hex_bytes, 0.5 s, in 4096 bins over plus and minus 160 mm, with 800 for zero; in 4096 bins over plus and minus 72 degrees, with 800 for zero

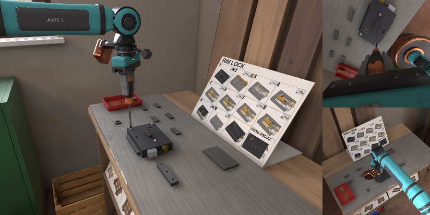R -113 272 759, 1 100 0, -35 0 -94, 33. Camera 478, 0 41 91, 100 0 0

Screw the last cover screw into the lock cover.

7F77F78027F9806BFEC99
